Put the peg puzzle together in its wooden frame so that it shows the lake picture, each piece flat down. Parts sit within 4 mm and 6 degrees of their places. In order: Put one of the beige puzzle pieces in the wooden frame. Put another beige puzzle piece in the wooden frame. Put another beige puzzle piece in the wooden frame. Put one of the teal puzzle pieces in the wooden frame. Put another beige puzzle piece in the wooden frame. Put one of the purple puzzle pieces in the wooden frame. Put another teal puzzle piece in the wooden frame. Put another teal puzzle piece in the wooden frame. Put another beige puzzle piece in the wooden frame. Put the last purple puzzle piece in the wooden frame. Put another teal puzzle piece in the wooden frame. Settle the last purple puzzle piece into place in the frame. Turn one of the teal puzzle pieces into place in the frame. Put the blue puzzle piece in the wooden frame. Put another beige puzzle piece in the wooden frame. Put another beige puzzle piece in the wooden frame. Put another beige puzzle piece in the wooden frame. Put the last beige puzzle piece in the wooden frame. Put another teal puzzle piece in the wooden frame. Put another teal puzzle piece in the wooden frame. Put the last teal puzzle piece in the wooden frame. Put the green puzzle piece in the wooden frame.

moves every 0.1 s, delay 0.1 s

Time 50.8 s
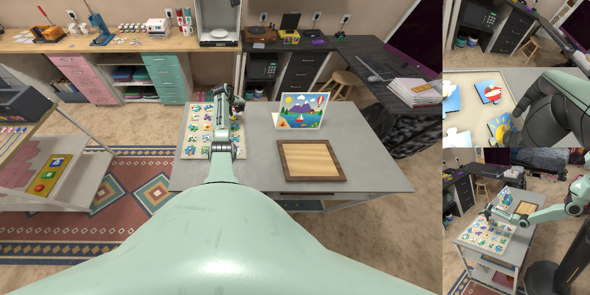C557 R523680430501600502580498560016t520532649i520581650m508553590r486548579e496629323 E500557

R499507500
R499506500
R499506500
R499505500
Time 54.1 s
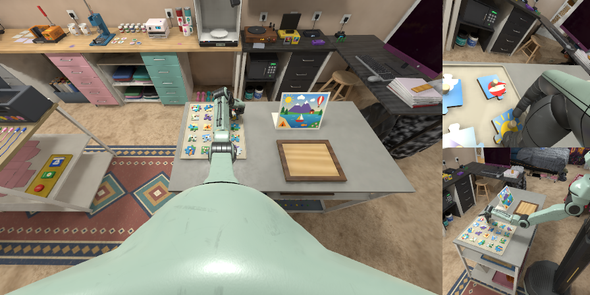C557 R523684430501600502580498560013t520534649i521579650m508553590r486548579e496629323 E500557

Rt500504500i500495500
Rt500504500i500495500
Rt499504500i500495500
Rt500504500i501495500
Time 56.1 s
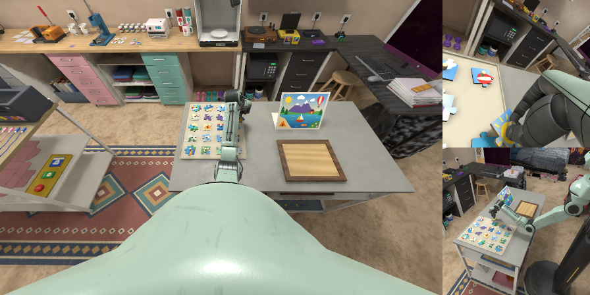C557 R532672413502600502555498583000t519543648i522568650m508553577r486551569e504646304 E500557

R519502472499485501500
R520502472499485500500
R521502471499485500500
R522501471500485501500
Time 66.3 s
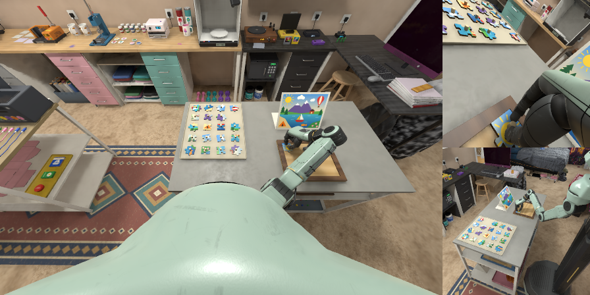C557 R597682371496600504460495592007t520538649i522573650m508554576r486551568e547641287 E500557

Rt500497500m500499506r500499506
Rm500498509r500499506
Rr500499506
Rt500501500m500500506r500499505
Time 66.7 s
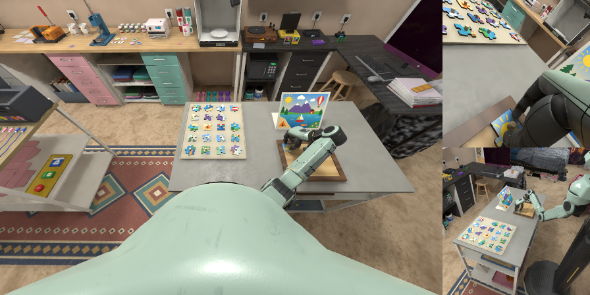C557 R597682371496600504460495592011t520534649i521578650m508552586r486549577e547641287 E500557

hold
Rm500500502
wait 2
R499497500
R499493500
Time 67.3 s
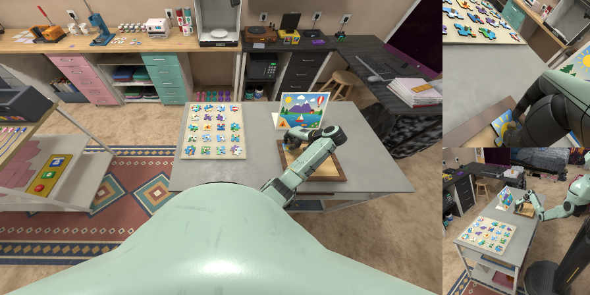C557 R597682371496600504460495592011t520535649i521578650m508552589r486549580e547641287 E500557

R499489500
R498488500499501500500
R493487500499504500500
R486488501500507500500
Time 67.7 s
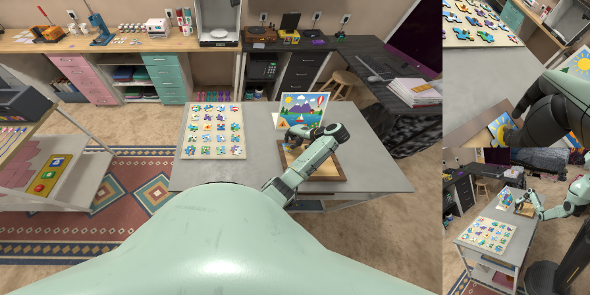C557 R597677371497600504461495592011t520535649i521578650m508552589r486549580e547641288 E500557

R472492501500509500500
R458494502499510500500
R451497503499509499500
R451498504500508499500
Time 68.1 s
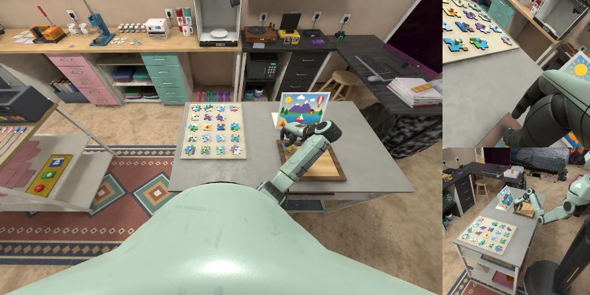C557 R584673371497600504475496597011t520535649i521577650m508552589r486549580e535650284 E500557

R451499504500508500500
R451500504499508501500
R451501505499508501500
R451501505500508500500
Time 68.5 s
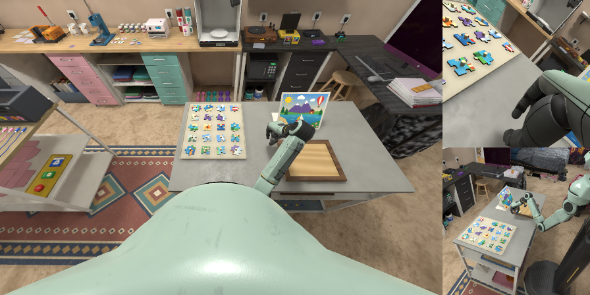C557 R563672372498600503487496599011t520535649i521577650m508552589r486549580e521656280 E500557

R451501505500508500500
R452501506499509500500t500499500
R452501508499509500500
R451502509500508500500
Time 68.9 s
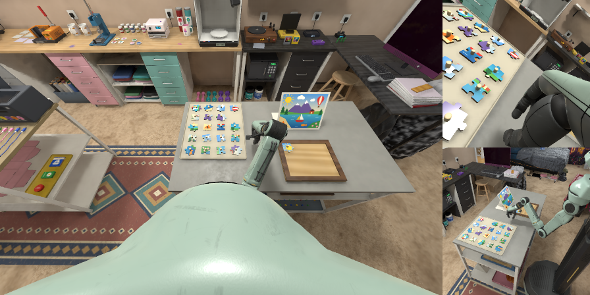C557 R542672375499600503501497600011t520535649i521577650m508552589r486549580e510660277 E500557

R452502509500507500500
R453503508500507500500
R453502509500508500500
R452503510500508500500
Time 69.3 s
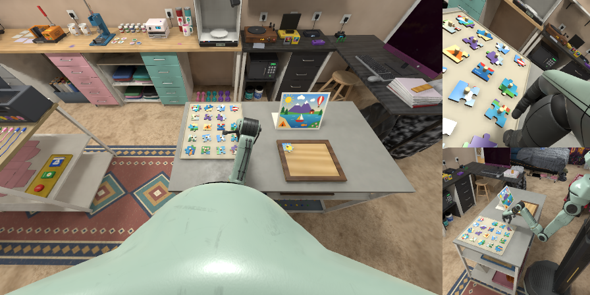C557 R522673378500600503513497599012t520534649i521578650m508552589r486549580e502661276 E500557

R451503511500507500500
R452503511499507500500
R453503511499508501500
R453504512500509501500
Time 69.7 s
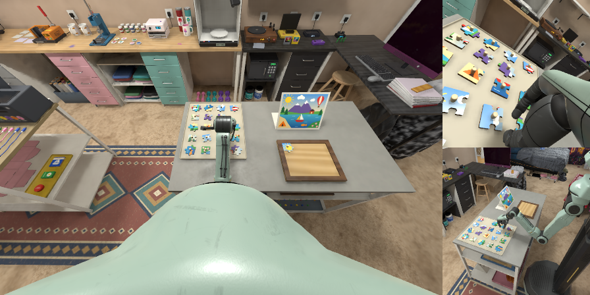C557 R501673382500600502525498597012t520534649i521577650m508552589r486549580e494660279 E500557

R455505512500510500500
R458505511500511500500
R467506508500510500500
R478507505500509500500
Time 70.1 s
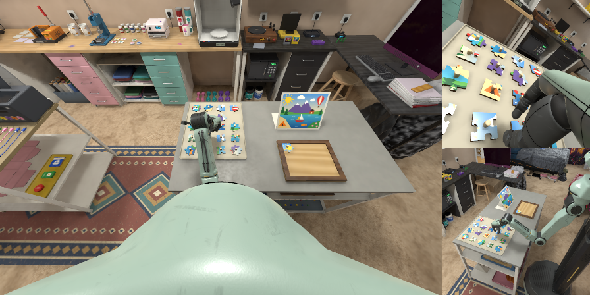C557 R482675386500600502540498592012t520534649i521577650m508552589r486549580e486658284 E500557

R489510503500507500500
R496512502500504500500
R498513501
R499513500
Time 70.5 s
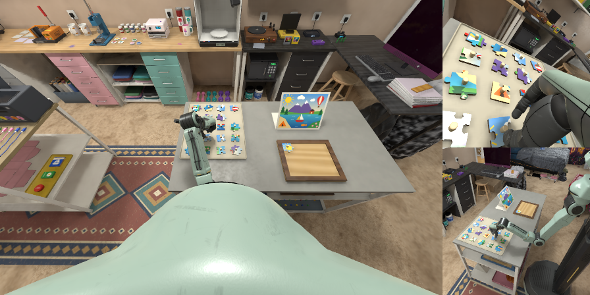C557 R478679387501600501548498588012t520534649i521577650m508552589r486549580e484657284 E500557

R499511500
R499509500
R499507500
R499506500
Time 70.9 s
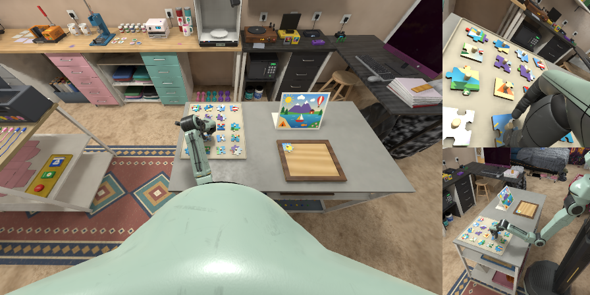C557 R478683387501600501548499588012t520534649i521577650m508552589r486549580e485658283 E500557

hold
hold
hold
R499503501t499504500i500496500
Rt500506500i501494500
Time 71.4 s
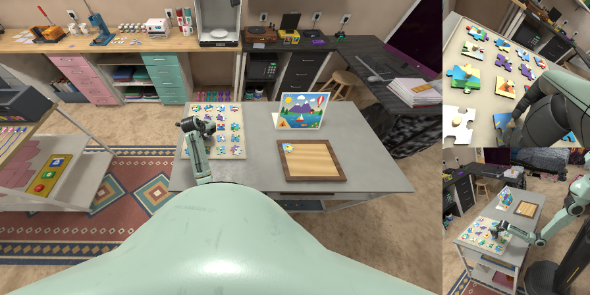C557 R478684387500600502548498588012t520534649i521577650m508552589r486549580e485658282 E500557

R499503500t500506500i501494500
Rt500505500i501494500
Rt500505500i500494500
Rt500505500i501494500
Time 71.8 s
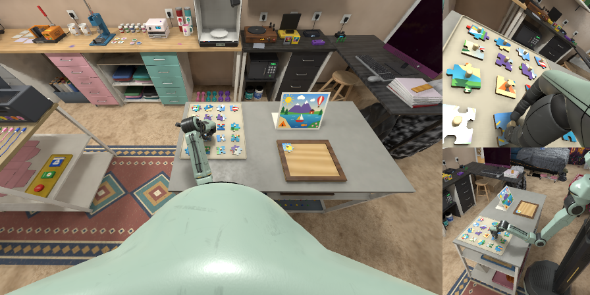C557 R478684387500600502548498588001t520541649i522570651m508552589r486549580e485658282 E500557

Rt500503499i500497499
R499501500t500507497i501492497m500500498r500500498
R499498501t501512496i502488495m500500496r500500496
R499494501t501513496i502487495
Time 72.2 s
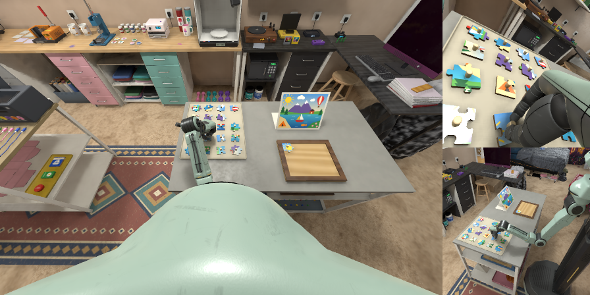C557 R478684387500600502548498588000t519542649i522568650m508552588r486549578e485658282 E500557

R499489501t502514496m500500496r500500497
R500486500m500500496r500500497
R507485498500502500500m500500496r500500497
R517485496500503500500t502513496m500500496r500501497
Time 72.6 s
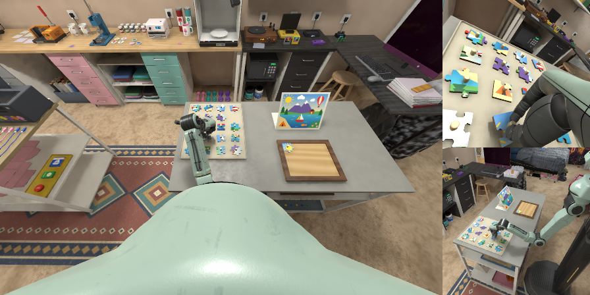C557 R479679387500600502548498587000t519543649i522568650m508552583r486549574e485657284 E500557

R531487493500503500500m500500496r500501497
R542492490499504500500
R546496488499503500500m500501497r500501497
R546497489500503499500
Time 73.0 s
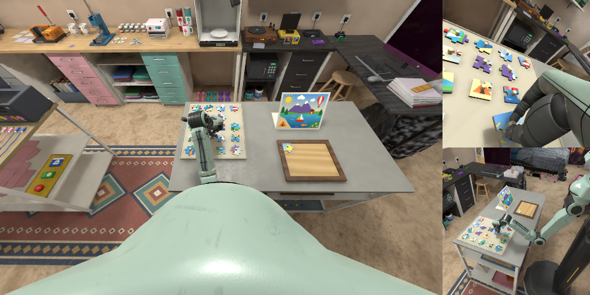C557 R494673383500600502553499585000t519543649i522568650m508553578r486550571e490659282 E500557

R546497489500503499500
R546498489m500501499r500501498
R546499490500502500500
R547499490500503499500
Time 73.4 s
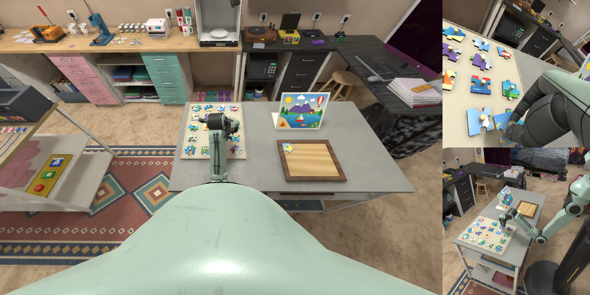C557 R515672378500600502556498583000t519543649i522568650m508554576r486551568e497660279 E500557

R547500490499503499500
R547500491
R547500492500502499500
R548500492500503499500
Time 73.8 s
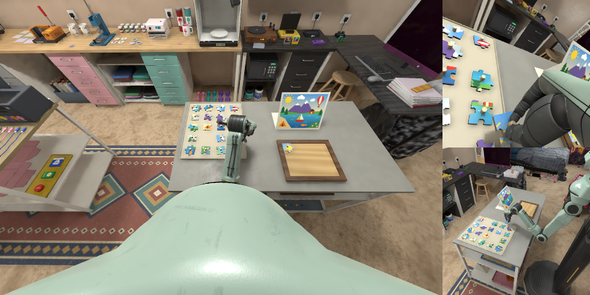C557 R537671374500600501558499581000t519543649i522568650m508554576r486551567e504660278 E500557

R548500492500503499500
R548500493500503499500
R548501495500503499500
R547502497
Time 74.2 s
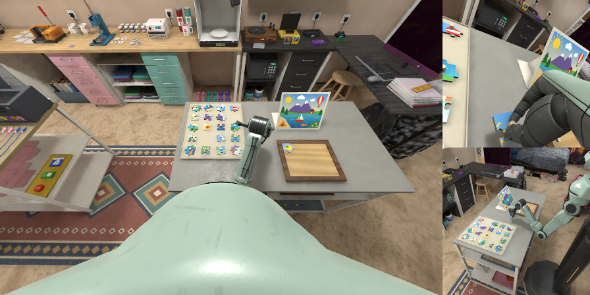C557 R558671371500600501562499578000t519543649i522568650m508554576r486551567e512659279 E500557

R547502497500502500500
R548501497501503500500
R548502497500503499500
R548502497500502499500
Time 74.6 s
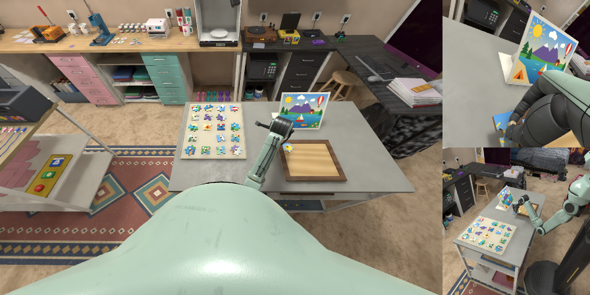C557 R580671369500600501565499576000t519543649i522568650m508554576r486551567e521655282 E500557

R547502498500502499500t503513496
R545503498501503499500
R538503498501503499500
R531504498500502499500
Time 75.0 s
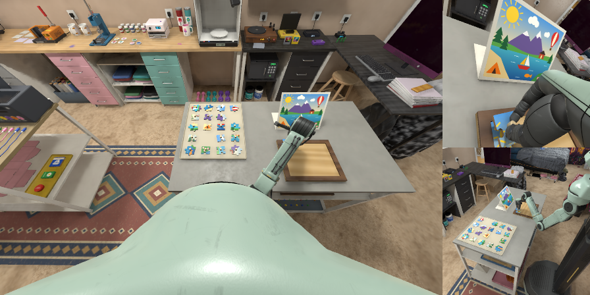C557 R601672368500600501567499574000t519543649i522568650m508554576r486551567e531651285 E500557

R524504499500502499500
R518505500500503499500
R510508499
R503510499
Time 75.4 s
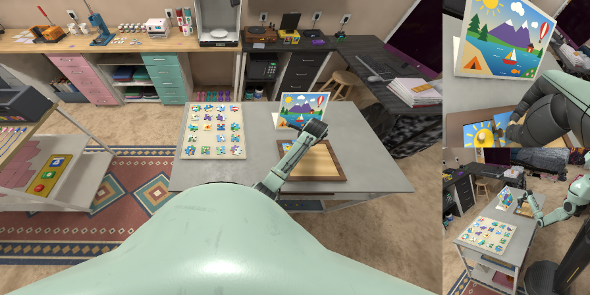C557 R611674368500600501570499572000t519543649i522568650m508554576r486551567e535649286 E500557

R499510500
R498508501
R498507501
R498505500
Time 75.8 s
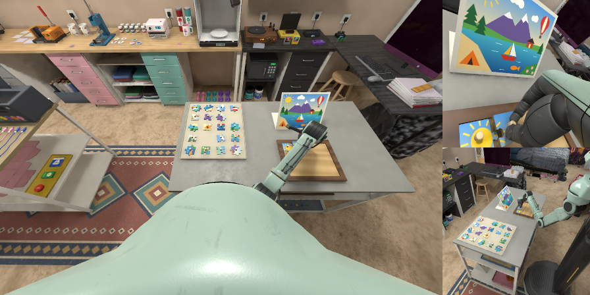C557 R612678367500600501570499572000t519543649i522568650m508554576r486551567e534650285 E500557

hold
R499501500
hold
hold
R498501500501501500500
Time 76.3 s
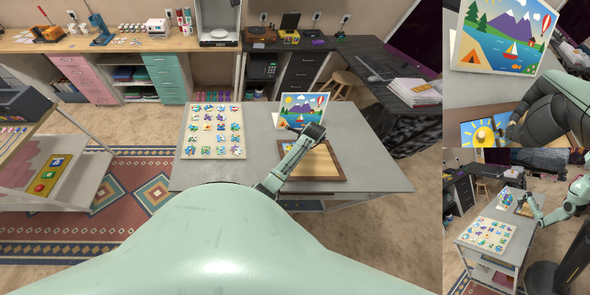C557 R612679367501600501570499572000t519543649i522568650m508554576r486551567e534650285 E500557

hold
R498502499501501499500
R499503499
R499503500501501500500
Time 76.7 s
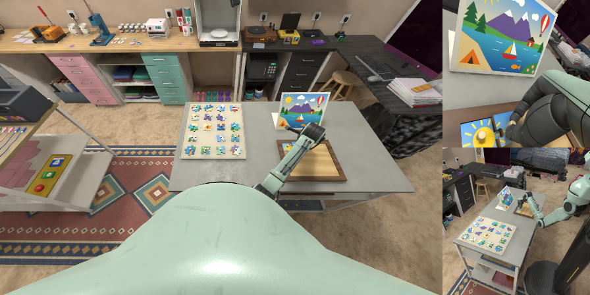C557 R611680367501600503571497571000t519543649i522568650m508554576r486551567e533651284 E500557

R499502500
hold
hold
hold
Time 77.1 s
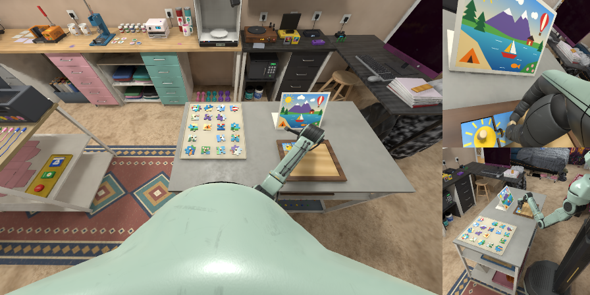C557 R612680367501600503571497570000t519543649i522568650m508554576r486551567e533651283 E500557

R499501500
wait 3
R499501500
R500501500500501499500
R500502500
R498502500500500500500
R498502500
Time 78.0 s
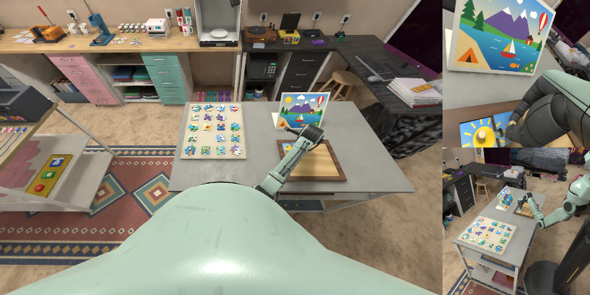C557 R612681367502600503572496569000t519543649i522568650m508554576r486551567e533651283 E500557

R499502500
R499502500
R499502500
R498503500
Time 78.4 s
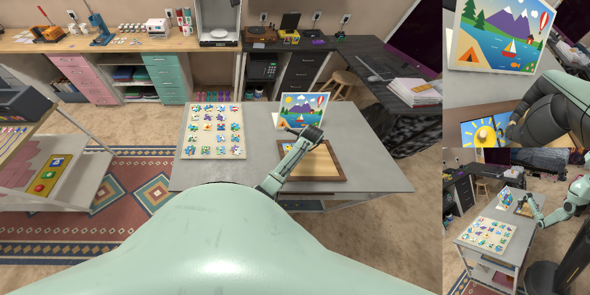C557 R612681367501600503572497569000t519543649i522568650m508554576r486551567e532651283 E500557

hold
R499502500
hold
R499502500
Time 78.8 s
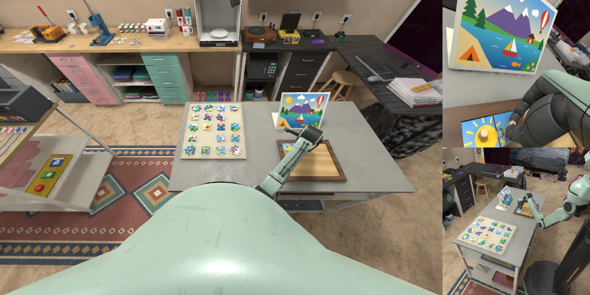C557 R612682367501600503572497569000t519543649i522568650m508554576r486551567e532651283 E500557

hold
R499502500t504513496i502488496
hold
R499502500
hold
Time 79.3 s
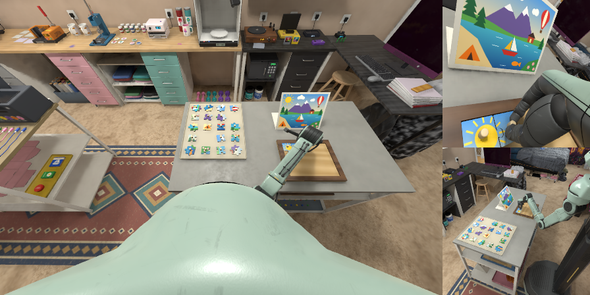C557 R612682367501600504572497569000t520543649i522568650m508554576r486551567e532651283 E500557

hold
R499501500
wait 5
R498501501
hold
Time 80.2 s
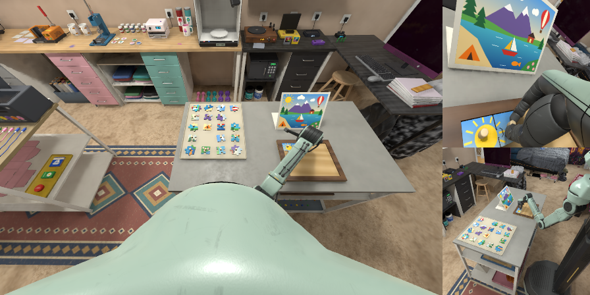C557 R612682367501600503572497569000t520543649i522568650m508554576r486551567e532651283 E500557

R498501501500499500500
hold
hold
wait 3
R498502500500499500500
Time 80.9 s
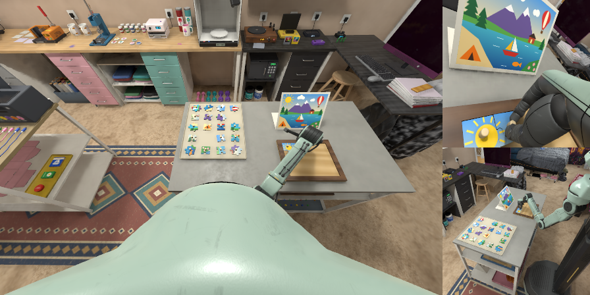C557 R612682367501600504571497570000t520543649i522568650m508554576r486551567e532651283 E500557

R498502500500498500500
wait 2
Rt501510497i501491497
Rt500503499i500497499
R499501501t500499500i500501500
hold
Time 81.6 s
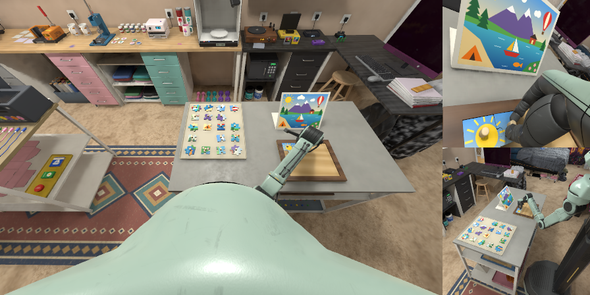C557 R612682367501600504570497571001t520542649i521569650m508554576r486551567e533651283 E500557

Rt501499500i500501500
R499501500i500501500
Rt501497500i500503500
Rt500493500i499508500m500499503r500499504
Rt500491500i499510500m500499504r500499506
Rt499492500i499506500m500499509r500499506
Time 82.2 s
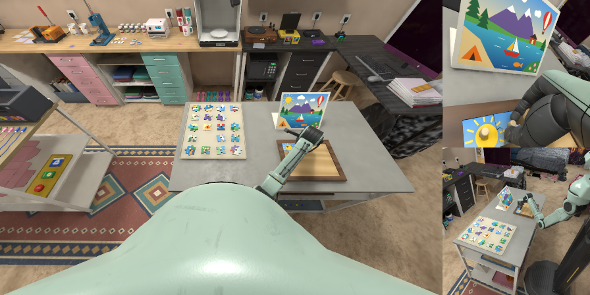C557 R612683367501600504570497571008t520537649i521575650m508554578r486551569e533651283 E500557

Rt499494500i499501500m500500506r500499507
Ri500499500m499502505r500499506
Rm499500503r500499505
Rt500501500m500499505
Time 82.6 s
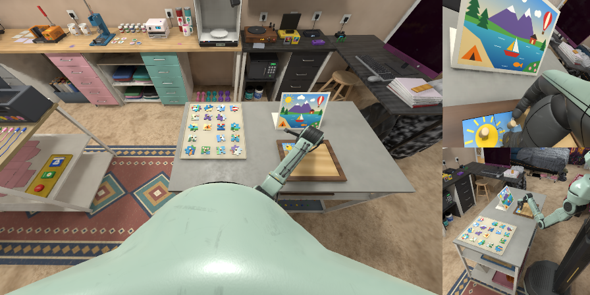C557 R612683367501600504570497571017t519530648i521578650m508554585r486549578e533651283 E500557

Rt500502500i500497499
Rt501508499i501492498m500499500r500500499
Rt501512498i501488497m500500496r500500496
Rt501512497i501490497
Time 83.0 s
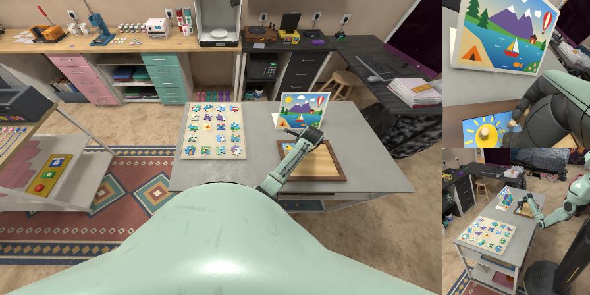C557 R612683367501600504570497571009t520535648i521573649m508552588r486549579e533651283 E500557

Rt499497501i499507502m500500502r500499502
Ri498511503m500500503
Rt499493502i498511502
Rt500497501i500503500m500500501
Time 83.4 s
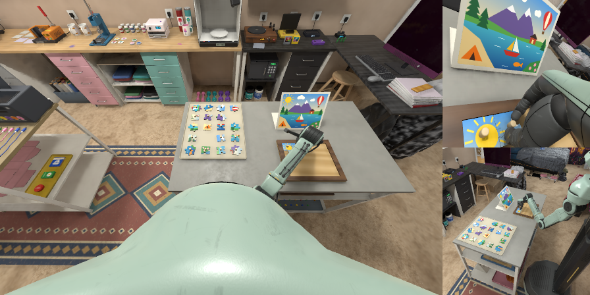C557 R612683367501600504570497571010t519536648i521577650m508552589r486548579e533651283 E500557

Rt500499500
R499499500i500499500
R498495500
R498491500
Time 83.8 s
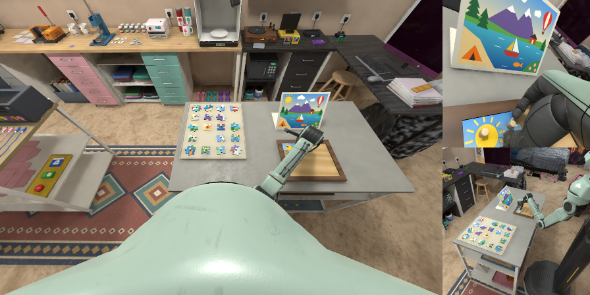C557 R612682367501600504570497571012t519534649i521578650m508552589r486548580e533651283 E500557

R499487500
R493486500500499500500
R481487501500498500500
R467491501499497500500
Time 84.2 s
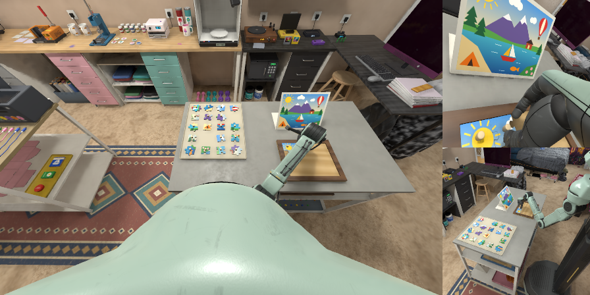C557 R609676367501600504569496572012t519534649i520578650m508552589r486548580e532651283 E500557

R456494502499497500500
R450497503
R449499503500498500500
R449500503
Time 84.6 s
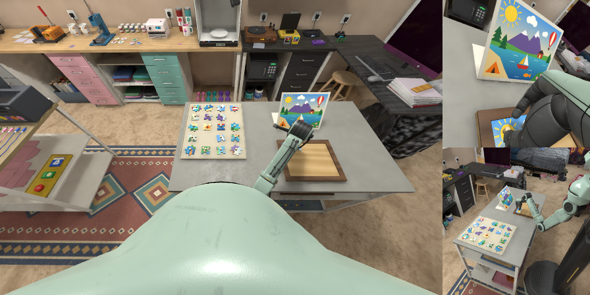C557 R591673368502600504567496574012t519534649i520578650m508552589r486548580e522656281 E500557

R450501502499498501500
R450501502499498501500
R449501503499498501500
R449500503
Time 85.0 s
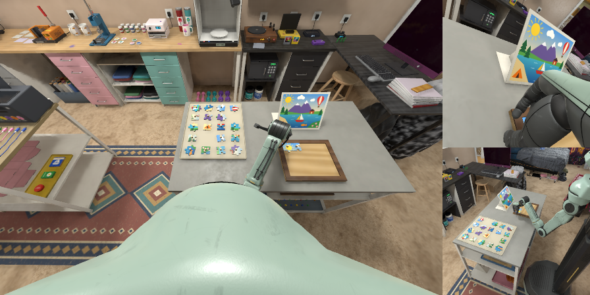C557 R569673369502600504565496576012t519534649i520578650m508552589r486548580e512659277 E500557

R449501504499498501500
R449501505
R449502505499498500500
R450502506500497500500
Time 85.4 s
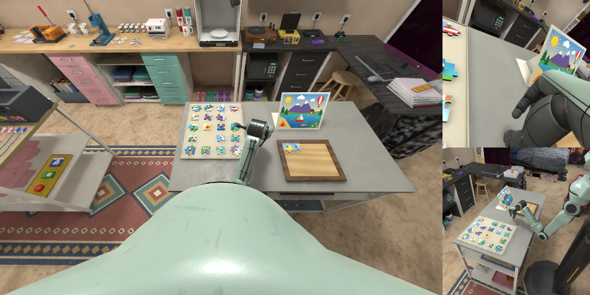C557 R547673371501600503563497578012t519534649i520578650m508552589r486548580e504661275 E500557

R450502506
R451501506499498501500
R451501508
R450501508500498501500
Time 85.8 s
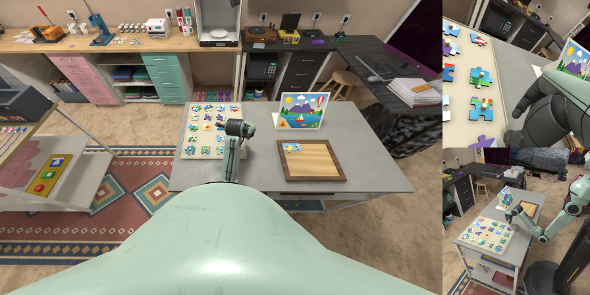C557 R525673373501600503560497580012t519534649i520578650m508552589r486548580e498661275 E500557

R450502508500498500500
R450503508500498500500
R450503509499498501500
R451503510499498501500
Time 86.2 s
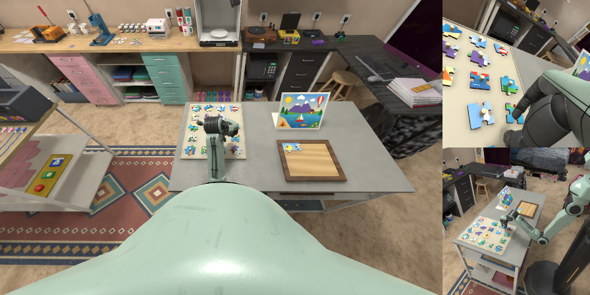C557 R504673377502600503559497581012t519534649i520578650m508552589r486548580e491660278 E500557

R450503511500498501500
R450504510500498500500
R451503509500498500500
R452504509500498501500
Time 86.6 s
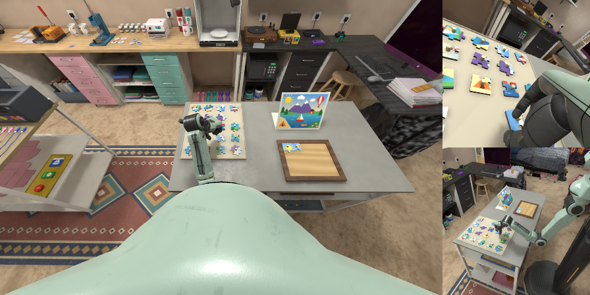C557 R482674381502600502556497583012t519534649i520578650m508552589r486548580e483658282 E500557

R452505510500498501500
R455505509500497501500
R462505508500497500500
R472507506500497500500
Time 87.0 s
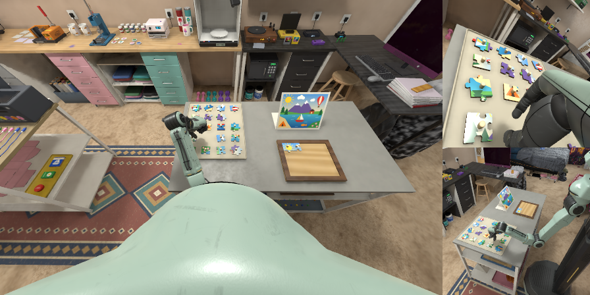C557 R462675385501600502553498585012t519534649i520578650m508552589r486548580e476654287 E500557

R482512504
R490514502500499501500
R496514501500499501500
R499512501
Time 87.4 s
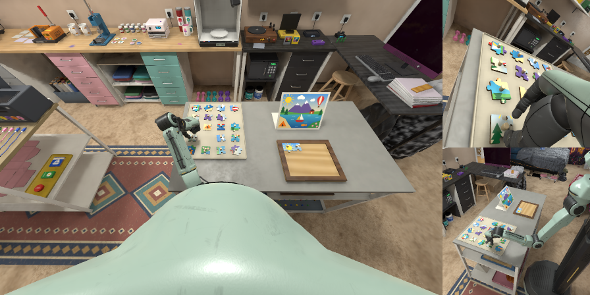C557 R455680386501600502551498586012t519534649i520578650m508552589r486548580e474654287 E500557

R499510501
R499508501
R499507500
R499505500
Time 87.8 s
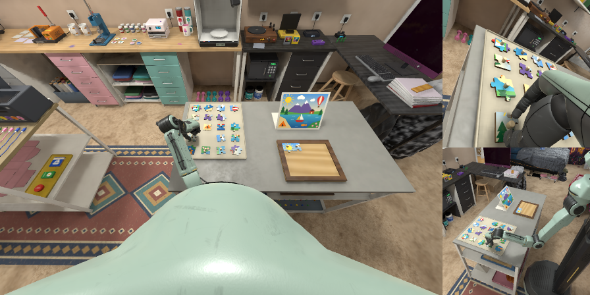C557 R455684386501600502551498586012t519534649i520578650m508552589r486548580e475655286 E500557

hold
R499502500
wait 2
R500502502t500503500i500496500
R501502503t500504500i500495500
